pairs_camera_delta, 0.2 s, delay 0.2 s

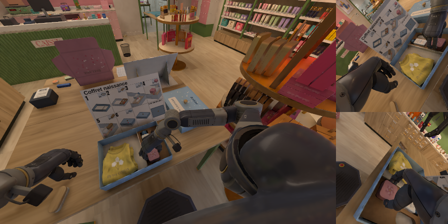R -80 212 571, 0 66 75, -91 31 -27, 51, tips 15 12 124, 24 78 125, 6 77 125, -10 43 56, -22 42 51. L -322 198 389, 0 66 75, 0 75 -66, 15, tips 15 -32 125, 21 -62 125, 4 -62 126, -13 -62 122, -28 -64 109. Base. Head -26 49. Camera 616, 0 -66 -75

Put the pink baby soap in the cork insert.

R: position x=+0 y=+7 z=+8 grip=-15 thumb thumb_x=+1 thumb_y=+21 thumb_z=-3 index index_x=-1 index_y=-11 index_z=-1 middle middle_x=+0 middle_y=-11 middle_z=-2 ring ring_x=+0 ring_y=+0 ring_z=+0 little little_x=+1 little_y=-1 little_z=+1 | L: position x=+0 y=+0 z=+0 grip=-1 thumb thumb_x=+0 thumb_y=+0 thumb_z=+0 index index_x=+0 index_y=+1 index_z=+1 middle middle_x=+0 middle_y=+0 middle_z=+0 little little_x=+0 little_y=+0 little_z=+0 | base forward=+0 left=+0 turn_left=+0.0
